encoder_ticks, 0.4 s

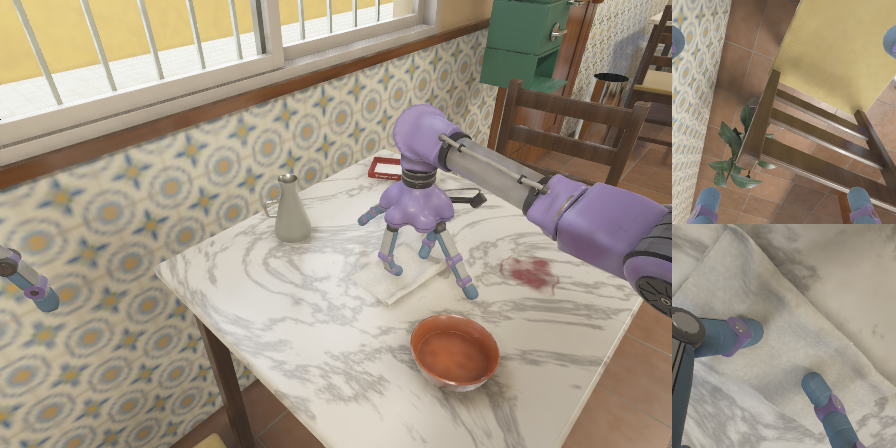R joints 28 31 61 64 -114 -57, 601 -566 773, 0 0 -100, 17 99 0, 54, tips 0 -37 179, 143 0 160, 0 37 179, -146 0 157. L joints 76 -15 19 30 -114 114, 798 75 998, 6 5 -100, -47 -88 -7, 195, tips 0 110 179, 110 0 179, 0 -110 179, -110 0 179. Camera 269 5 1326, 56 -60 -58, -74 -67 -3
2367,2402,2744,2780,757,1394,54,0,-37,179,143,0,160,0,37,179,-146,0,157,2909,1877,2266,2391,754,3340,195,0,110,179,110,0,179,0,-110,179,-110,0,179

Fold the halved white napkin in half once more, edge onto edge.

2368,2399,2734,2770,770,1384,54,0,-36,179,147,0,156,0,36,179,-146,0,157,2910,1877,2264,2390,755,3339,195,0,110,179,110,0,179,0,-110,179,-110,0,179
